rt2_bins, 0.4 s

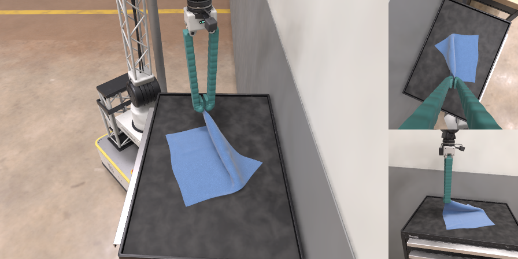R 643 -105 1091, 1 2 -100, -48 -88 -2, 2. Camera 1189 -608 1682, -55 46 -69, 66 75 -3

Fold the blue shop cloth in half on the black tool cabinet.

0 99 79 89 128 128 128 255
